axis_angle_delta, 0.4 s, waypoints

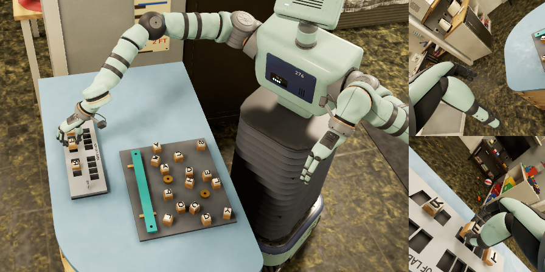R 686 -439 59, -1 0 -100, 82 -57 0, 21, tips 13 23 104, 17 56 105, 4 56 105. L 484 283 336, 0 0 -100, -100 0 0, 81, tips 13 10 103, 18 -89 104, 3 -90 105. Base. Camera 1359 541 1308, -57 -39 -72, -63 77 8

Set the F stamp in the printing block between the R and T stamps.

right position: -0.1 0.0 -0.8; gripper: 0.6; thumb: 0.2 2.0 -0.7; index: 0.0 -1.1 -0.4; middle: 0.0 -0.7 -0.2
left position: 0.0 0.0 0.0
base: 0.0 0.0 0.0
